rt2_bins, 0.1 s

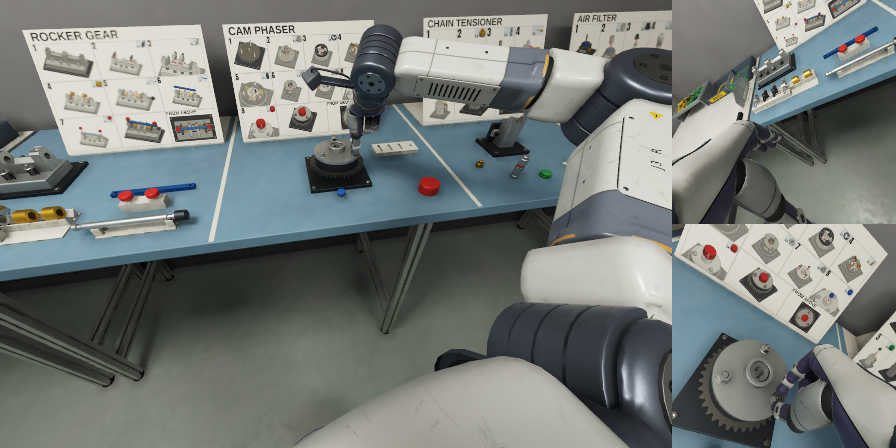R 565 -355 81, 0 2 -100, 87 -49 -1, 1, tips 14 35 124, 16 58 125, 6 44 64, -10 41 57, -22 41 52. L 399 400 165, 0 0 -100, -100 0 0, 96, tips 15 12 123, 21 -106 124, 4 -106 125, -13 -107 122, -28 -104 102. Base. Head -31 46. Camera 119 -41 384, 60 -35 -72, -51 -86 0

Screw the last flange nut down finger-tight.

0 128 128 128 127 128 87 254 128 128 128 128 128 128 128 128 128 128 128 128 128 128 128 128 128 128 128 128 128 0 128 128 128 128 128 128 128 128 128 128 128 128 128 128 128 128 128 128 128 128
